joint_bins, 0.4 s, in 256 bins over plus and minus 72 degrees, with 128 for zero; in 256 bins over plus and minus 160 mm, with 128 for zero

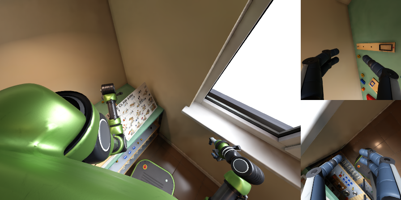R joints 17 -20 142 35 -83 129, 400 -241 982, 26 -1 -97, -75 -63 -19, 41, tips 0 -30 145, 12 28 147, -12 29 147. L joints 42 7 115 -5 -111 10, 441 597 989, 43 66 -62, -39 -49 -78, 57, tips 0 38 146, 12 -36 146, -12 -37 146. Torso joints 657. Base. Camera 98 36 1655, 54 28 -79, 46 -89 0

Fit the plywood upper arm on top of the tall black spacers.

128 128 128 128 128 128 84 128 128 128 128 128 128 128 128 128 122 133 122 103 128 90 117 128 128 128 128 128 128 128 128 128 128 128 128 128
